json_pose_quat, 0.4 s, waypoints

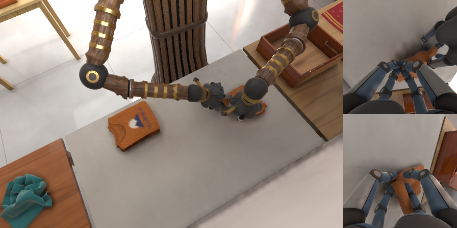R 466 27 801, -12 63 -76, 59 66 46, 32, tips 0 -23 179, 26 0 179, 0 28 179, -27 0 179. L 613 45 878, -11 8 -99, -65 -76 1, 2, tips 0 11 180, 8 0 180, -2 -10 181, -18 -2 178. Base. Camera 944 -361 1855, -42 9 -90, 35 93 -7
{"right": {"position": [0.466, 0.027, 0.801], "rotation": [0.161, -0.276, -0.898, -0.303], "gripper": 0.032, "thumb": [0.000, -0.023, 0.179], "index": [0.026, 0.000, 0.179], "middle": [0.000, 0.028, 0.179], "ring": [-0.027, 0.000, 0.179]}, "left": {"position": [0.613, 0.045, 0.878], "rotation": [0.017, -0.935, 0.348, 0.065], "gripper": 0.002, "thumb": [0.000, 0.011, 0.180], "index": [0.008, 0.000, 0.180], "middle": [-0.002, -0.010, 0.181], "ring": [-0.018, -0.002, 0.178]}, "base": [0.000, 0.000, 0.000]}

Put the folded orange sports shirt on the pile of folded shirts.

{"right": {"position": [0.470, 0.027, 0.801], "rotation": [0.159, -0.276, -0.898, -0.303], "gripper": 0.015, "thumb": [0.000, -0.014, 0.179], "index": [0.017, 0.000, 0.179], "middle": [0.000, 0.019, 0.179], "ring": [-0.018, 0.000, 0.179]}, "left": {"position": [0.613, 0.044, 0.877], "rotation": [0.023, -0.935, 0.348, 0.064], "gripper": 0.000, "thumb": [0.000, -0.002, 0.172], "index": [-0.009, 0.000, 0.169], "middle": [0.000, 0.010, 0.169], "ring": [-0.004, 0.000, 0.171]}}
